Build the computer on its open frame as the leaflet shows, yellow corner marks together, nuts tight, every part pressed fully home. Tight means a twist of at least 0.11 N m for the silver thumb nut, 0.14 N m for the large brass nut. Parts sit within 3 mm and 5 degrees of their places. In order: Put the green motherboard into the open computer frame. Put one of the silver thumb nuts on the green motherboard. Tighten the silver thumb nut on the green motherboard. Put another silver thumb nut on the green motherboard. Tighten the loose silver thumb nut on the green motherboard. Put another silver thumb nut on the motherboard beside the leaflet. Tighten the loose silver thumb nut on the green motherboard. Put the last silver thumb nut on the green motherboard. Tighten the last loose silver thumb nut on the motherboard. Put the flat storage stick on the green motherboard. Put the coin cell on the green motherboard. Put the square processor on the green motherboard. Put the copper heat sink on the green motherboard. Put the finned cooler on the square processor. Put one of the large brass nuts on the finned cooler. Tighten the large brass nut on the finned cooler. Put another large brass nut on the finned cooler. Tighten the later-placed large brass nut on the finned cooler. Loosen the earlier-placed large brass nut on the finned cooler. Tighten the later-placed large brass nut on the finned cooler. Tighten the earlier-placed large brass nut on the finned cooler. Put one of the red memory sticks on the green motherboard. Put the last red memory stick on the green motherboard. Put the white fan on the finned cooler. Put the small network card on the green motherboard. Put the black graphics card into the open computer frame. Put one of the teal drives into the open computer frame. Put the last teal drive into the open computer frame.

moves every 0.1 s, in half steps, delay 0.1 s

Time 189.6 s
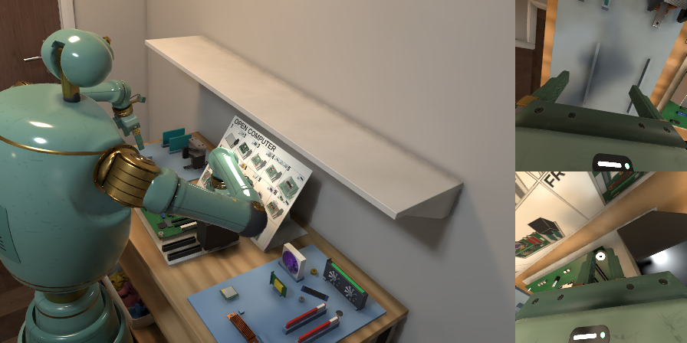C532 R495730544497600499541500409022e516675476 L411713620521596516564499423110e326666602

R500500500500394500500
R500498500502394499500
R500498500502392499500
R500500500499392498500e492514501
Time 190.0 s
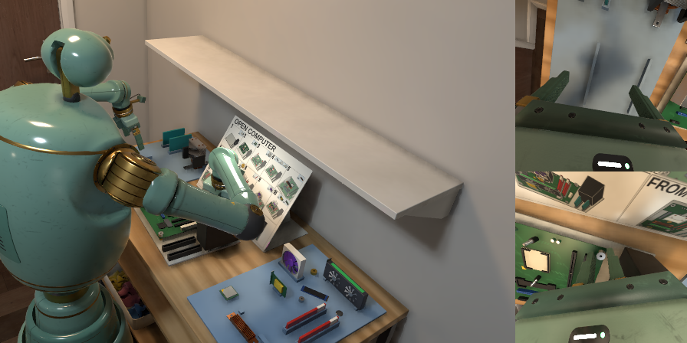C532 R495730545498600497595501467022e514677476 L411713620521597516564499423110e326666602

R498500501499394498500
R497500499500394500500
R499498498500392500500
R500500500499392498500e493514499
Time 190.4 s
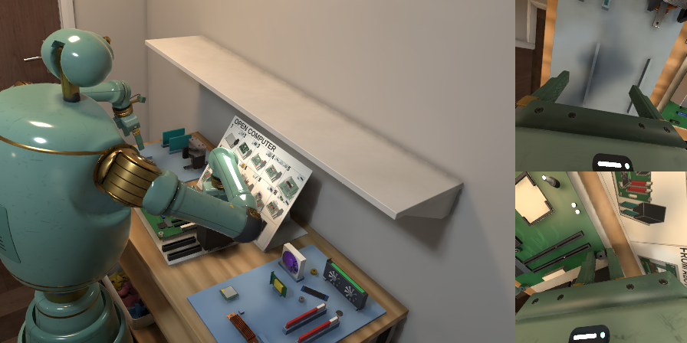C532 R495730546501600497588500547022e513680476 L411713620521597516564499423110e326666602

R500500500499394498500
R500500500500394500500
R499500498500392500500
R499500498502394499500
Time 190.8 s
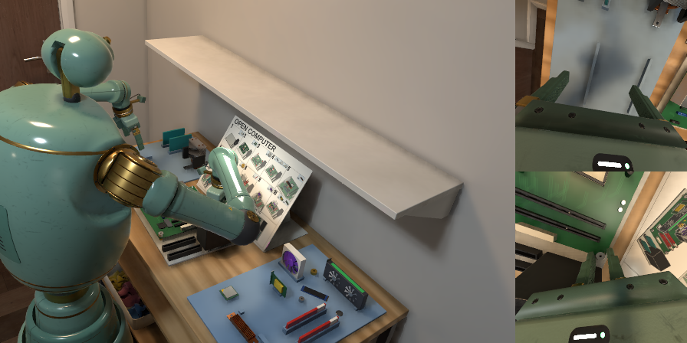C532 R495730547503600499526500596022e512682476 L411713620521597516564499423110e326666602

R500498500502394499500e490514497
R499500498500392500500
R499500498499392498500
R500498500502394499500
